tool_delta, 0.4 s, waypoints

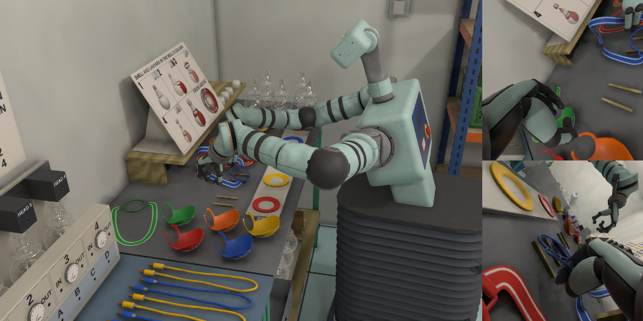R -70 778 1411, -23 93 -29, -2 -31 -95, 0, tips 12 49 83, 21 20 76, 5 38 52. L -117 676 1151, -1 100 0, 81 0 -58, 9, tips 14 -24 91, 15 -55 92, 5 -37 63. Base. Camera 1596, -2 47 88, 100 5 0

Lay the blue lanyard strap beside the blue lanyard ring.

R502496504498501501500t507509491i500501501m500500500 L500500500500500500501t500500500i500500500m500500500 B500500500
